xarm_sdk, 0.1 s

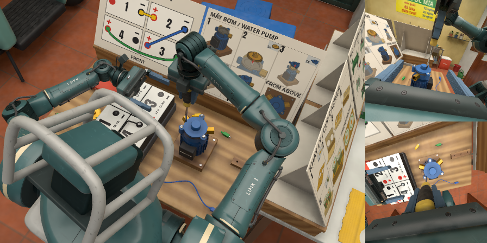R 451 12 329, 0 0 -100, -3 -100 0, 29. L 466 128 244, 0 -100 0, -100 0 0, 110. Base. Camera -98 -231 1163, 48 22 -85, 47 -88 3
right.set_servo_cartesian([451.3, 11.7, 328.6, 179.9, -0.2, -1.9])
right.set_gripper_position(223)
left.set_servo_cartesian([466.1, 128.2, 244.0, 124.3, -89.9, -34.2])
left.set_gripper_position(850)
base.move(0.0, 0.0, 0.0)

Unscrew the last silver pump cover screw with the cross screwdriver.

right.set_servo_cartesian([442.1, 17.1, 322.5, 180.1, 0.0, -0.6])
right.set_gripper_position(0)
left.set_servo_cartesian([466.2, 128.2, 243.9, 170.2, -89.9, -80.1])
